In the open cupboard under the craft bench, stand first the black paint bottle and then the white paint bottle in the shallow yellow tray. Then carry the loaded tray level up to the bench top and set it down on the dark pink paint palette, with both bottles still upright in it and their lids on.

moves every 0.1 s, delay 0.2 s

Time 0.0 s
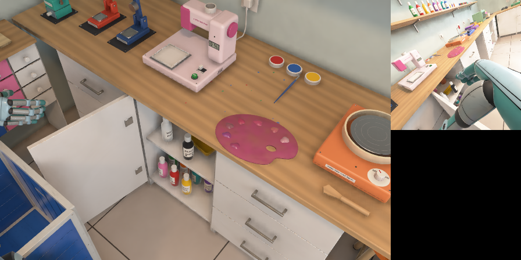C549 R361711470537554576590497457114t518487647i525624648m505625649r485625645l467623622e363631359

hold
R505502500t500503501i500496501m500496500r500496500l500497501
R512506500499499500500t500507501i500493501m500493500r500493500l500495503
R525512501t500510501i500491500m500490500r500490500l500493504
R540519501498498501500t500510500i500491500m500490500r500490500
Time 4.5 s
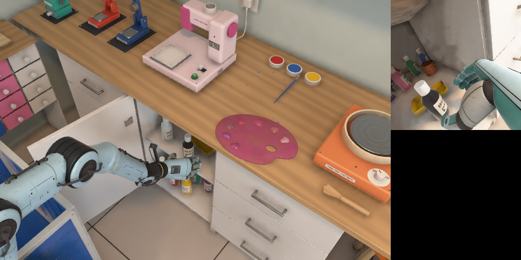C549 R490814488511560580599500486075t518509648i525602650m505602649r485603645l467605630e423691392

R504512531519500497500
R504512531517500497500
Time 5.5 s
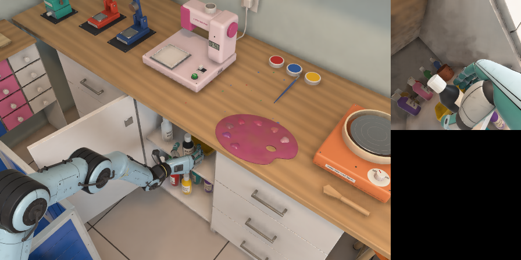C549 R492819506514529595599500485075t518509648i525602650m505602649r485603645l467605630e426716402

Rt500501500m500498500r500498500l500499500
Rt500504500i500496500m500495500r500495500l500495500
Rt500508500i500493500m500492500r500492500l500492500
Rt500510500i500490500m500490500r500490500l500491500
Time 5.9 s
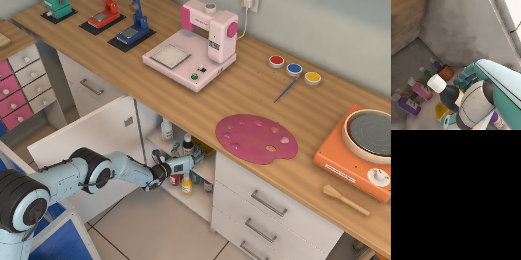C549 R492819506514529595599500485074t518510648i525602650m505601649r485602645l467604630e426716402

Rt500511500i500489500m500489500r500489500l500491500
Rt500510500i500489500m500489500r500489500l500490500
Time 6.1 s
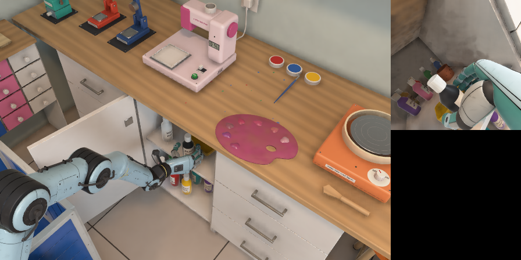C549 R492819506514529595599500485063t518515648i525597650m505595649r485596645l467598630e426716402

Rt500510500i500489500m500495500r500490500l500490500
Rt500498500i500494500m500500499r500495500l500496500
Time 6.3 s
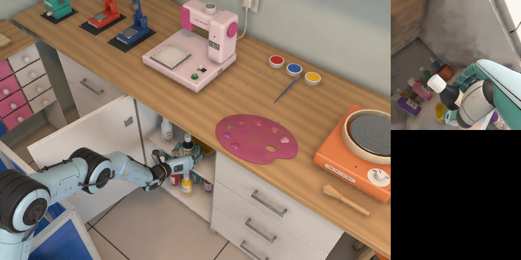C549 R492819506514529595599500485049t518522648i525589650m505588649r485589645l467592630e426716402

Rt500506499i500497499m500498499r500499500l500496500
Rt500515497i500495498m500496499r500498499
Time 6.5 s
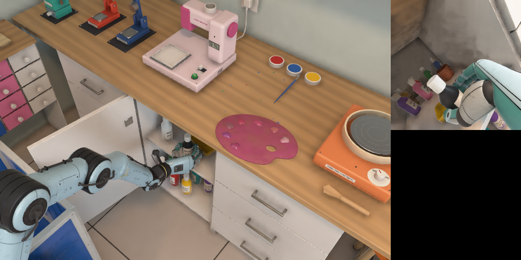C549 R492819506514529595599500485046t518522649i525585650m505586650r485583645l467585630e426716402

R500499500t501522495i500492498m500494499
R501492501
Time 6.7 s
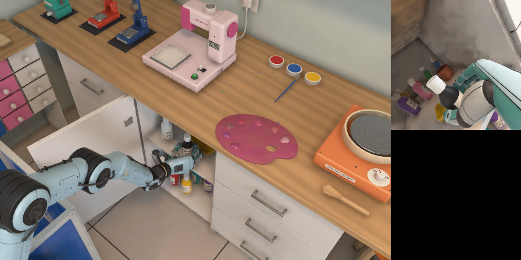C549 R492819506514529595599500485046t518521649i525585650m505586649r485583645l467584630e426716402

R503485502500499500500t500520496i500489498m500492499l500498500
R509478506501496500500i499488497m500492498
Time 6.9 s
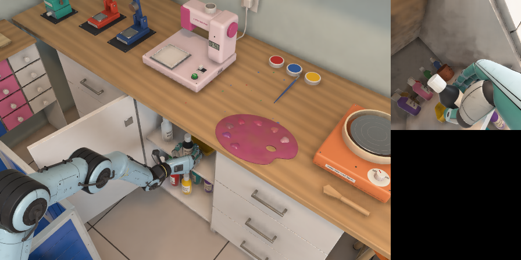C549 R492819506514530594599500485044t519524648i525586649m505586649r485583645l467583630e426716402

R517476510500492500500
R528481517500487500500
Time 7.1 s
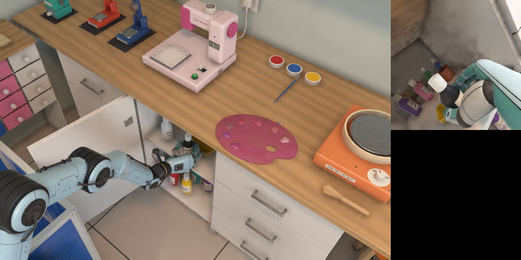C549 R493817506514529595599500486044t519524648i525586649m505586650r485583645l467582630e426714402

R538488522500483500500
R543495525500480500500
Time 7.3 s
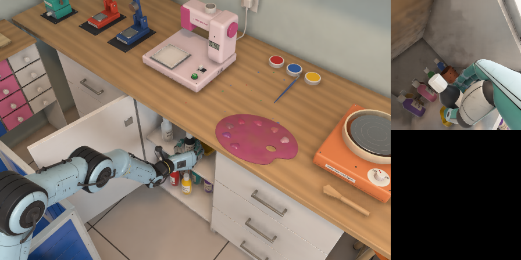C549 R495813508509529595600500490044t519524648i524585649m504585649r485583644l467581630e427712401

R545498525500480500500
R539500520499483500500
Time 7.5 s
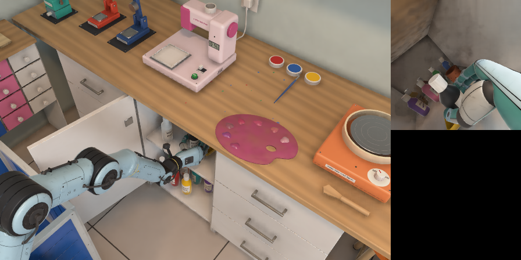C549 R501811512500529596600500500044t519524648i524585649m504585649r485583644l467581630e432713400

R530501515499487500500
R519501508499492500500
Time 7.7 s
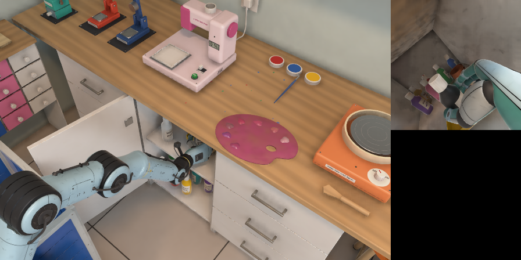C549 R507811517490528595599500511044t519524648i524585649m504585649r485583644l467581630e438716400

hold
hold
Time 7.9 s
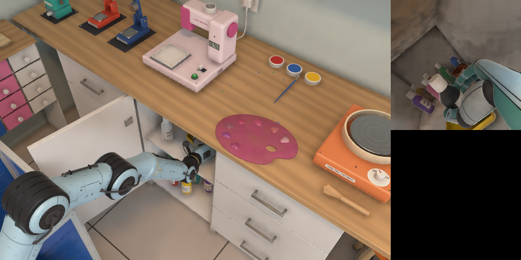C549 R511811519483529594598500518044t519524648i524585649m504585649r485583644l467581630e444719400

hold
hold
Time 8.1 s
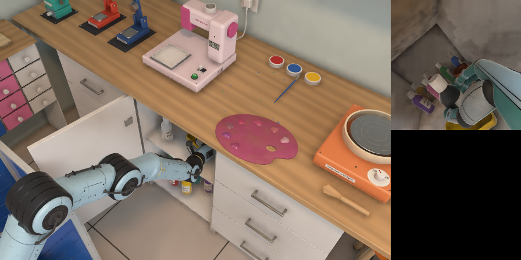C549 R513811519481529594598500520044t519524648i524585649m504585649r485583644l467581630e446720400

hold
R500505500
R499511500
